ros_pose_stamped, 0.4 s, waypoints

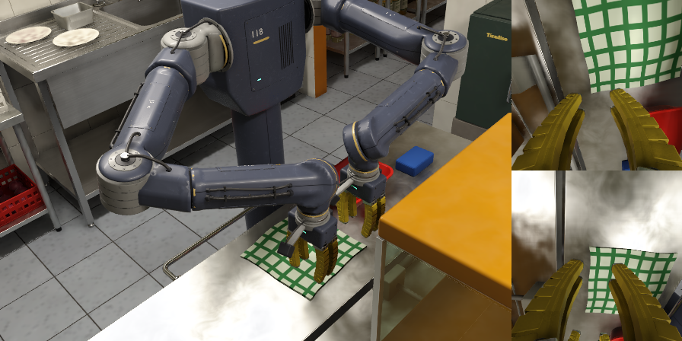R 509 -320 938, -6 -1 -100, -100 -4 6, 44. L 501 -145 942, -6 0 -100, -100 2 6, 44. Camera 1080 -913 1794, -63 52 -58, 68 73 -9
right_pose: {position: {x: 0.5092, y: -0.3202, z: 0.9385}, orientation: {x: 0.722, y: -0.691, z: -0.018, w: 0.023}}
right_gripper: {position: 0.0439}
left_pose: {position: {x: 0.5009, y: -0.1451, z: 0.9419}, orientation: {x: 0.699, y: -0.715, z: -0.021, w: 0.018}}
left_gripper: {position: 0.0436}

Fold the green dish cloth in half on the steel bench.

right_pose: {position: {x: 0.5097, y: -0.3200, z: 0.9366}, orientation: {x: 0.722, y: -0.691, z: -0.017, w: 0.022}}
right_gripper: {position: 0.0429}
left_pose: {position: {x: 0.5034, y: -0.1515, z: 0.9369}, orientation: {x: 0.720, y: -0.693, z: -0.020, w: 0.020}}
left_gripper: {position: 0.0427}
